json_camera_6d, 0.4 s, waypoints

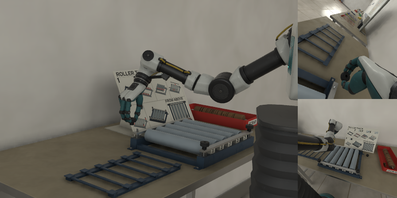R -66 74 1725, -5 98 20, -69 11 -72, 23, tips 15 26 124, 24 65 125, 6 64 125, -10 43 56, -22 42 51. Base. Camera 532, 5 -98 -19
{"arm": {"position": [-0.066, 0.074, 1.725], "rotation": [0.726, 0.171, -0.666, -0.686, 0.113, -0.719], "gripper": 0.023, "thumb": [0.015, 0.026, 0.124], "index": [0.024, 0.065, 0.125], "middle": [0.006, 0.064, 0.125], "ring": [-0.010, 0.043, 0.056], "little": [-0.022, 0.042, 0.051]}, "base": [0.000, 0.000, 0.000]}

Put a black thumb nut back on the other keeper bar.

{"arm": {"position": [-0.043, 0.084, 1.750], "rotation": [0.918, 0.122, -0.376, -0.392, 0.155, -0.907], "gripper": 0.009, "thumb": [0.018, 0.050, 0.117], "index": [0.022, 0.054, 0.122], "middle": [0.006, 0.052, 0.120], "ring": [-0.010, 0.044, 0.056], "little": [-0.021, 0.041, 0.052]}, "base": [0.000, 0.000, 0.000]}
